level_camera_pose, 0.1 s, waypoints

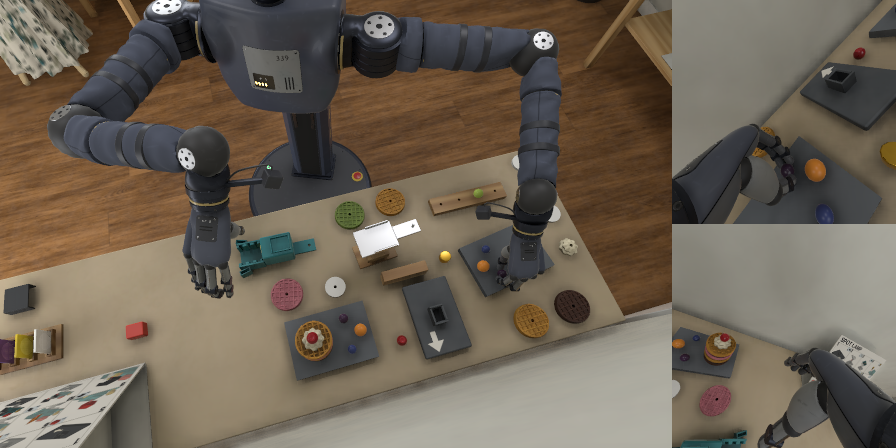R -199 671 205, 0 100 0, -13 0 -99, 96, tips 15 -12 123, 21 106 124, 4 106 125, -13 107 122, -28 104 102. L 378 895 239, 0 100 0, -4 0 100, 13, tips 15 -32 124, 24 -58 125, 6 -61 125, -10 -43 56, -22 -42 51. Camera 932, -2 92 38, 100 2 0
R450668301500600500487500401096t500500500i500500500m500500500r500500500l500500500 L594724310500600500496500600013t500500500i500500500m500500500r500500500l500500500

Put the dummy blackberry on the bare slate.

L595724310500600499496501600000t500497499i500501499m500502499l501501501
